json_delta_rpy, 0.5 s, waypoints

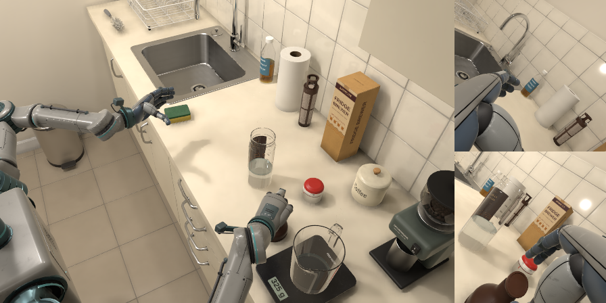R 637 -225 121, 42 21 -88, 79 39 47, 62, tips 15 9 122, 24 86 123, 6 86 123, -9 31 79, -18 32 71. L 599 219 213, 81 -56 -15, -57 -82 0, 93, tips 15 34 107, 21 -127 102, 4 -128 106, -12 -128 103, -31 -122 80. Camera 216 -614 916, 41 58 -71, 81 -58 0

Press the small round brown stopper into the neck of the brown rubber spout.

{"right": {"position": {"x": 2.1, "y": 0.1, "z": -7.1}, "rotation": {"roll": 1.1, "pitch": -3.1, "yaw": -0.4}, "grip": 0.57, "thumb": {"thumb_x": 0.0, "thumb_y": 5.7, "thumb_z": 0.0}, "index": {"index_x": 0.0, "index_y": -3.6, "index_z": 0.0}, "middle": {"middle_x": 0.0, "middle_y": -4.6, "middle_z": 0.0}, "ring": {"ring_x": 0.0, "ring_y": -0.5, "ring_z": -1.9}, "little": {"little_x": 0.5, "little_y": 0.5, "little_z": -1.0}}, "left": {"position": {"x": 0.1, "y": 0.2, "z": -0.1}, "thumb": {"thumb_x": 0.0, "thumb_y": 0.1, "thumb_z": -0.1}, "index": {"index_x": -0.1, "index_y": 0.6, "index_z": 0.3}, "little": {"little_x": 0.4, "little_y": 0.3, "little_z": -0.3}}}
